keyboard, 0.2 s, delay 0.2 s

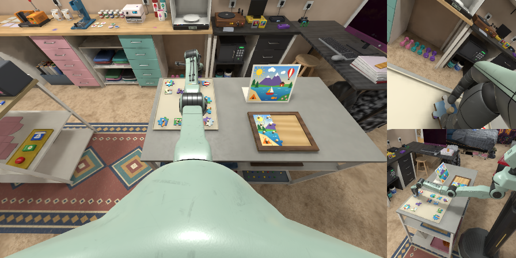R 2 608 830, 0 100 0, 27 0 96, 11, tips 19 34 148, 21 77 150, 8 52 90, -14 48 80. Base. Head 0 57. Camera 643, -1 84 54, 100 1 0

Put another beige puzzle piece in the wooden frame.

> d2 e1
